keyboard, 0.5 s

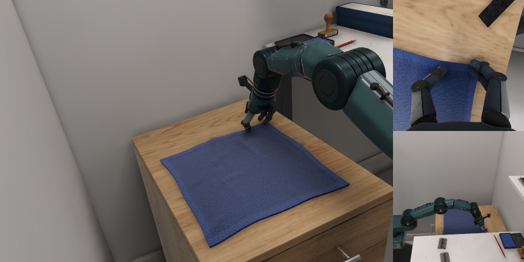R 88 507 861, -16 91 38, 82 -9 57, 39, tips 0 -27 122, 10 26 123, -10 27 123. Camera 524, -8 50 86, 99 15 0

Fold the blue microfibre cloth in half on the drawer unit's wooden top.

> r3
